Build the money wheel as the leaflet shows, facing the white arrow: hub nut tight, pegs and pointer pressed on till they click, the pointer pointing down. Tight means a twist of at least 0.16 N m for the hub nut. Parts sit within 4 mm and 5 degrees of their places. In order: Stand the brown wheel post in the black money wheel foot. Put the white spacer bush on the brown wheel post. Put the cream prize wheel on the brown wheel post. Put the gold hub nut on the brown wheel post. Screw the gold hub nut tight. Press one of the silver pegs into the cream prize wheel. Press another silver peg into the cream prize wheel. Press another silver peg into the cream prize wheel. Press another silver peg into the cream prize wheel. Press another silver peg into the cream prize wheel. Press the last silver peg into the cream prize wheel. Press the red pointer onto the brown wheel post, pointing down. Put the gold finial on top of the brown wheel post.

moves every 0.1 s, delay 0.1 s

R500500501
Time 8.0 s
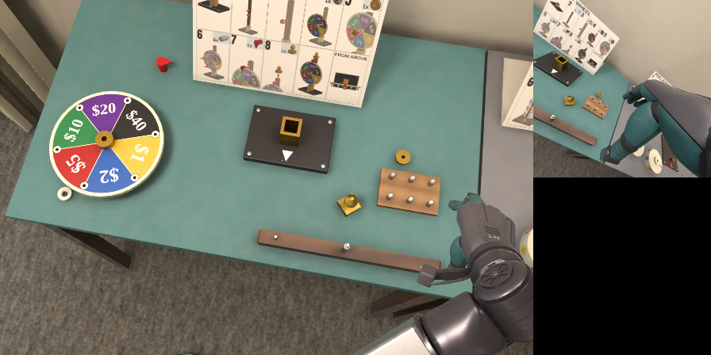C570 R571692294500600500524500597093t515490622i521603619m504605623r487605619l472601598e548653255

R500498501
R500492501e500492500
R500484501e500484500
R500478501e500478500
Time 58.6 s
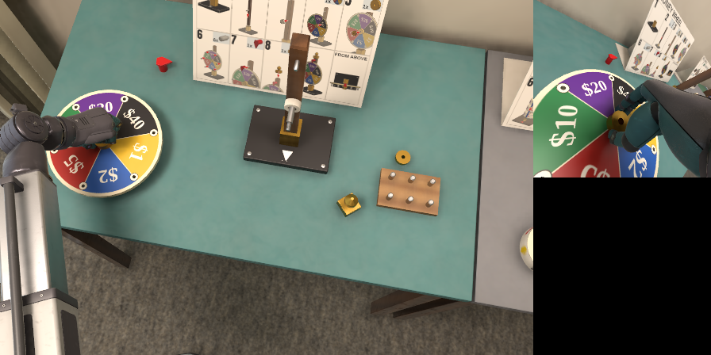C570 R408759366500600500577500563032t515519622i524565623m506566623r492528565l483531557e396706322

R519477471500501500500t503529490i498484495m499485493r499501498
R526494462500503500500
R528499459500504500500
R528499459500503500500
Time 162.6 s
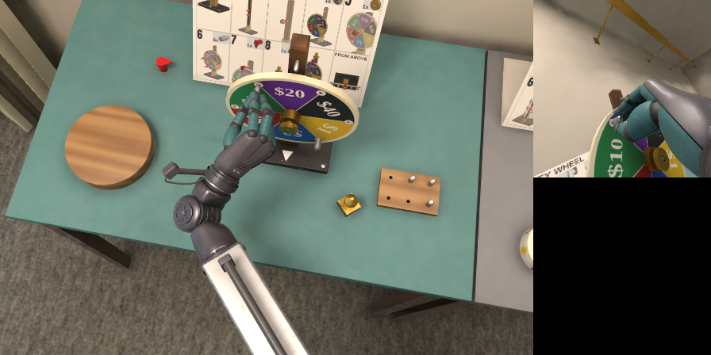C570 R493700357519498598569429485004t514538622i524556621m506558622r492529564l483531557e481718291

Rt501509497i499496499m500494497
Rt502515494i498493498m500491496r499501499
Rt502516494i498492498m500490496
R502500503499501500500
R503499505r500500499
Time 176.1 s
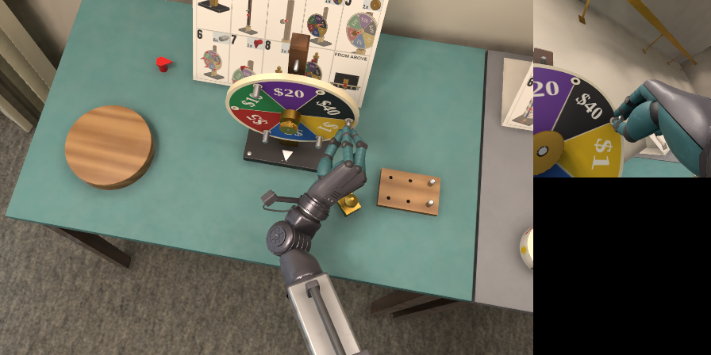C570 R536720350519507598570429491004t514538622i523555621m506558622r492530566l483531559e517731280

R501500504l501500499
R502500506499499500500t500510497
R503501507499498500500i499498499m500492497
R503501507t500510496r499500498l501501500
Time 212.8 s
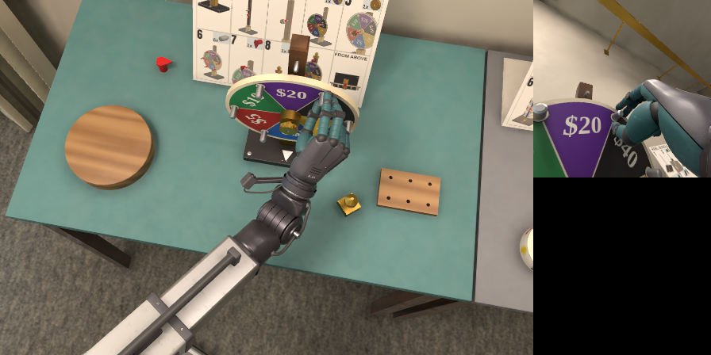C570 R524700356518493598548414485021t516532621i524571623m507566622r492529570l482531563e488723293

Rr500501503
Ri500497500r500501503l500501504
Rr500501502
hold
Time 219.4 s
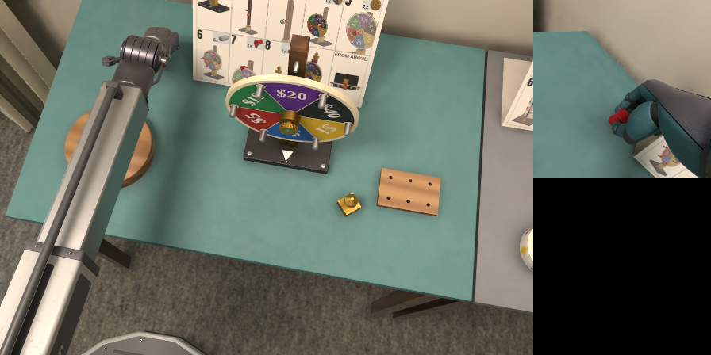C570 R434767421499600502503498600015t515534622i524564623m506563623r492529569l484530560e433716368

R508459487509507507500r500500496l500500498
R510461483511508508500t502516494i499493499m500491496l500501499
R512464480513508509500t502518493i498492498m500490495r500500497
R513464480513509510500i498491498r500500497
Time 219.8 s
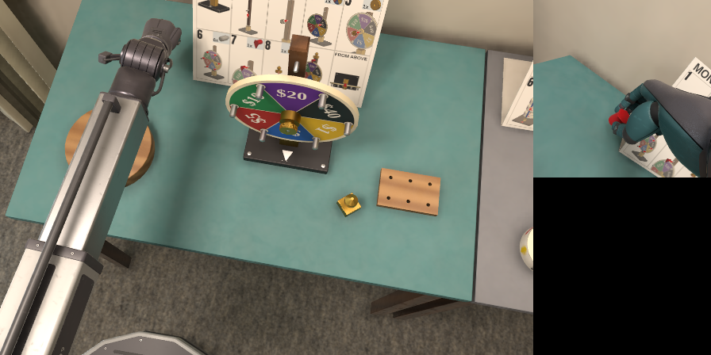C570 R438749415489598517515484598014t515534622i524564623m506562623r492528565l483531557e436704357

R515466480512509510500
R515468480513508509500
R516468478513509509500
R518469476513509509500
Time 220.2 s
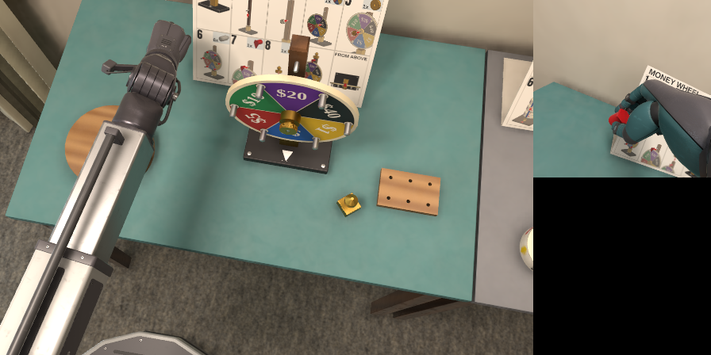C570 R444734407479590538531469590014t515534622i524564623m506562623r492528564l483531557e441698340

R520469476513509509500
R521469477513509509500
R519469476513509509500
R517470475512508509500
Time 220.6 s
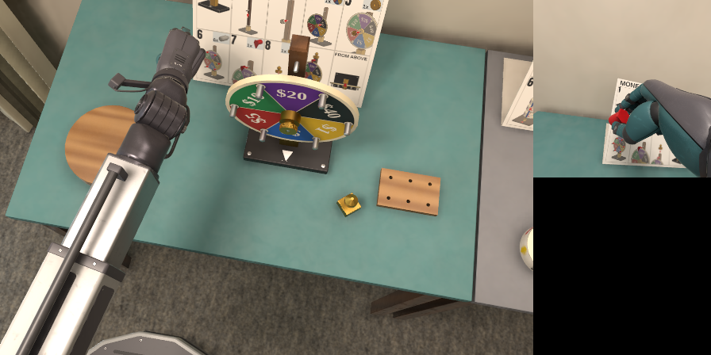C570 R452719397474577558548458577014t515534622i524564623m506562623r492528564l483531557e445694324

R518471474512509509500
R518472475513509509500
R519473476513509509500
R519473476512509509500
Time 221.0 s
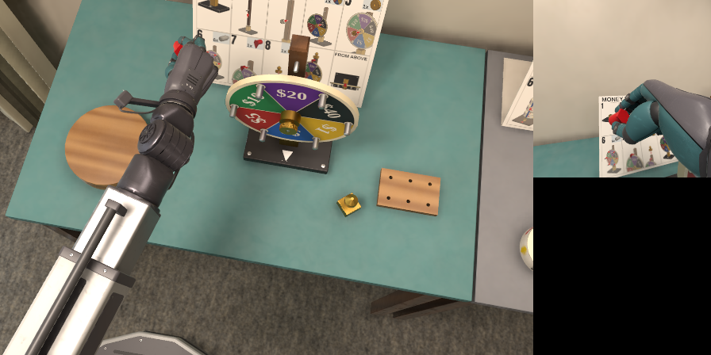C570 R460705386473561575563453561014t515534622i524564623m506562622r492528564l483531557e448691309

R520475476512510509500
R520478476512510509500
R522480476511510510500t500518493
R524480476511510510500
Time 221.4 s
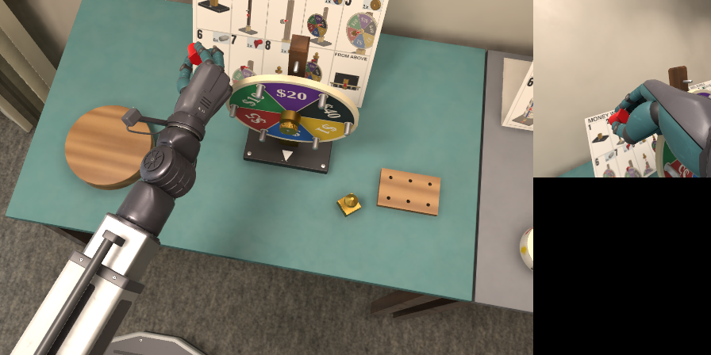C570 R469694375478543588578454542014t515534622i524564623m506562622r492528564l483531557e449689298

R526483476510511510500
R528486477510511511500
R527490479510511511500
R528494479509511511500
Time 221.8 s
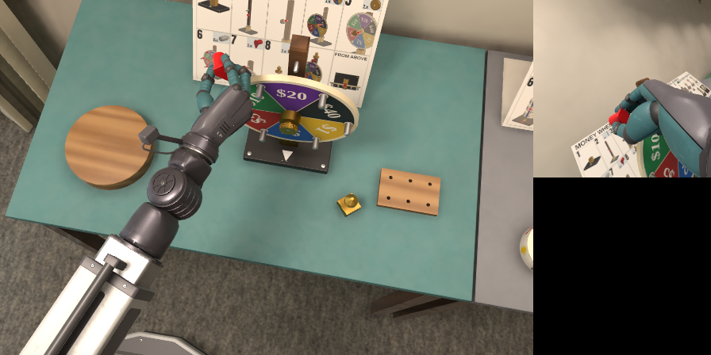C570 R481686365487525596590463522014t514534622i524564623m506562622r492528564l483531557e451688289

R528498482508511511500
R528500485508511511500
R528502489507511511500
R529505493507512512500
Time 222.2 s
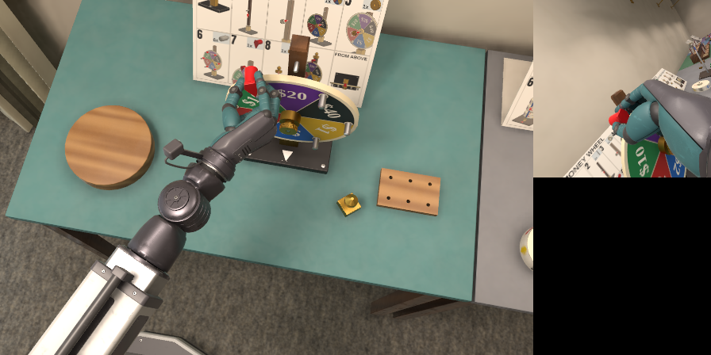C570 R494684357500512599597477503014t514534622i524564623m506562622r492528564l483531557e454689285

R529506497506511512500
R527505500506510512500
R523504502505508510500t502517494
R516503502503506507500
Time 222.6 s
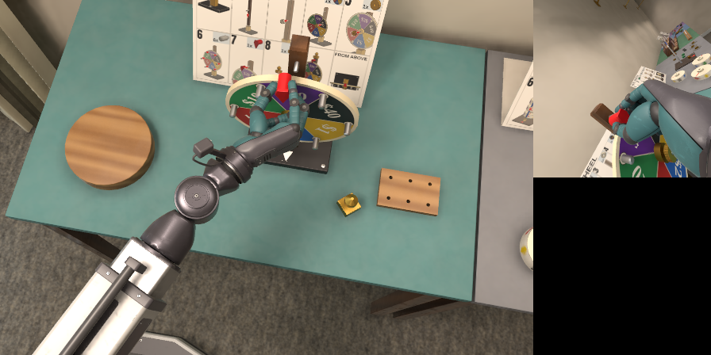C570 R507686355514503599599496486014t514534622i524564623m506562622r492528564l483531557e458689288

R509502502
R503501501501502501500
hold
hold
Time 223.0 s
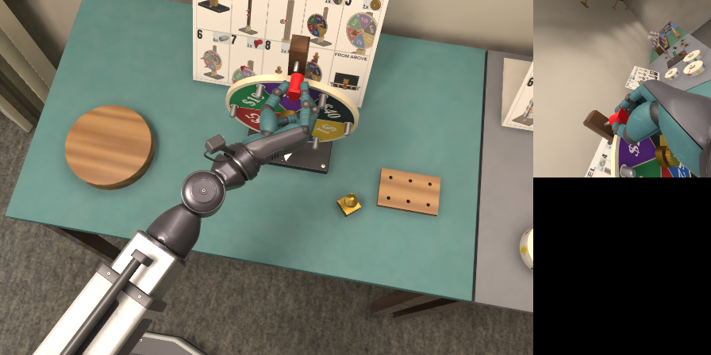C570 R510686355519501598598501481014t514534622i524564623m506562622r492528564l483531557e460689291

hold
R500500502500499501500
R499500503500498502500
R499500504500498502500
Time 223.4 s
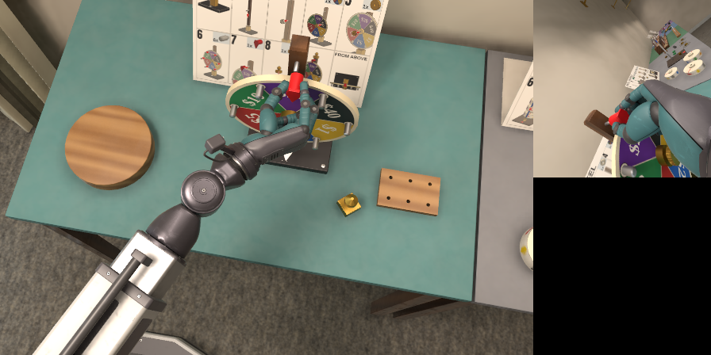C570 R510686356518502598598502482014t514534622i524564623m506562622r492528564l483531557e460689291

R500500505
R501500506500500501500
R501500506
R501500506
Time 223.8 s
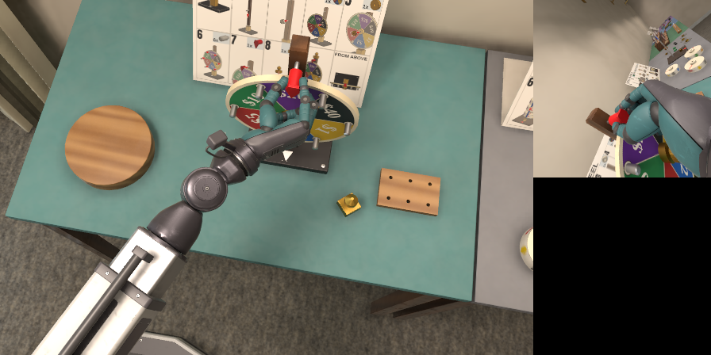C570 R510686358516502599599504484014t514534622i524564623m506562622r492528564l483531557e460689292

R502500506
R502500506
R501501506
R501501506
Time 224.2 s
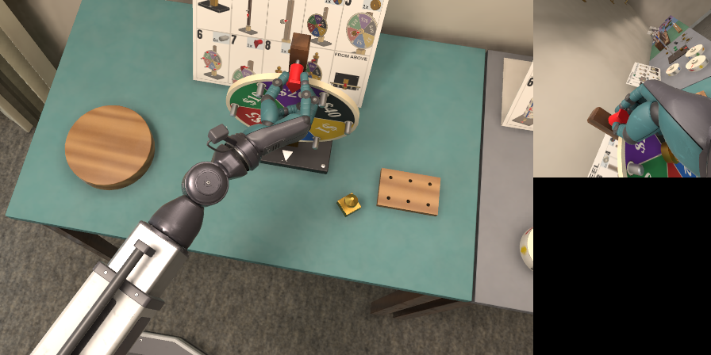C570 R510686360516502599599504484014t514534622i524564623m506562622r492528564l483531557e461688294

R502500507499500500500
R502499507498500500500
R501499506498500501500
R501500506
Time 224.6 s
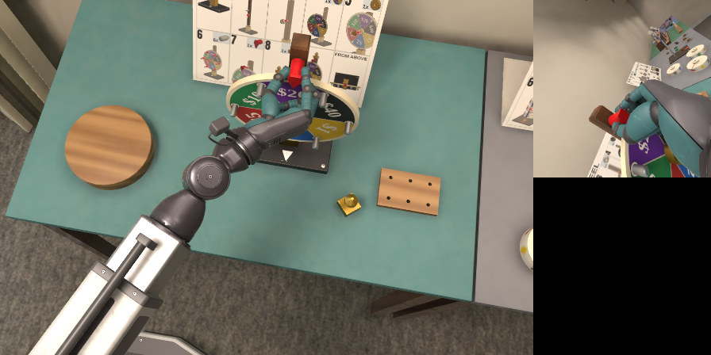C570 R511686362516503599599504483014t514534622i524564623m506562622r492528564l483531557e461688296

R501500507
R501501507
R501501507
R501501508
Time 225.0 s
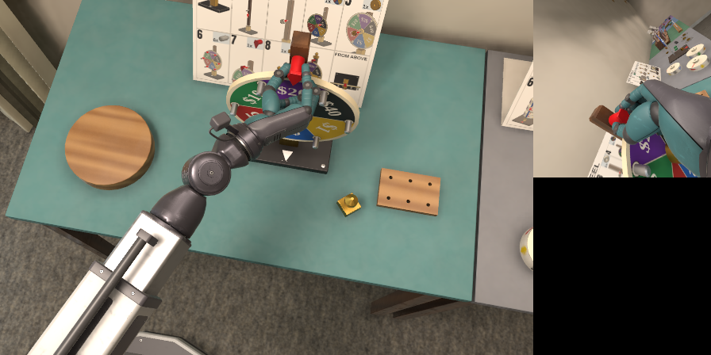C570 R511686363517504599598504483014t514534622i524563623m506561622r492528564l483531557e462687298

hold
R500501501t503517494
R500501501
hold
